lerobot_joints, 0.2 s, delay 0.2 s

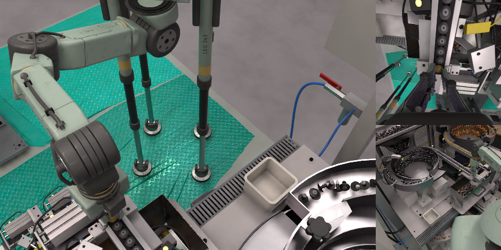R joints 42 111 -78 79 109 -111 -8, 756 -6 355, -8 -7 -99, 77 -63 -2, 13. Torso joints 555. Camera 1038 176 1029, -60 -6 -80, -10 100 0
{"j1.pos": 41.5, "j2.pos": 110.6, "j3.pos": -77.8, "j4.pos": 79.1, "j5.pos": 108.7, "j6.pos": -111.4, "j7.pos": -8.5, "grip.pos": 11, "t1.pos": 555.2}

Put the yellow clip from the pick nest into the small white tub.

{"j1.pos": 41.5, "j2.pos": 111.3, "j3.pos": -79.4, "j4.pos": 79.3, "j5.pos": 109.5, "j6.pos": -110.6, "j7.pos": -5.7, "grip.pos": 11, "t1.pos": 555.3}
